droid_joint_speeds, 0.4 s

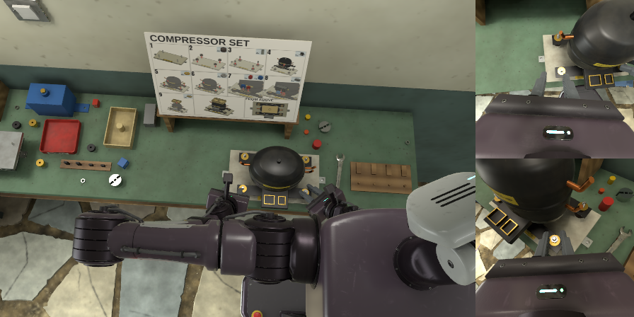R joints 39 24 -120 96 34 -42 -127, 321 74 59, 56 49 -67, 67 -74 1, 21. L joints 21 90 -98 127 24 -29 -113, 292 305 130, 56 -10 -82, -17 -98 0, 32. Torso joints 940. Base. Camera -15 275 1339, 32 2 -95, 5 -100 0

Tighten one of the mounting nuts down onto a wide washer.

[0.32, 0.17, -0.05, 0.05, -0.62, 0.58, 0.03, 0.81, 0.00, 0.00, 0.00, 0.00, 0.00, 0.00, 0.00, 0.71, 0.000, 0.000, 0.000, 0.000]
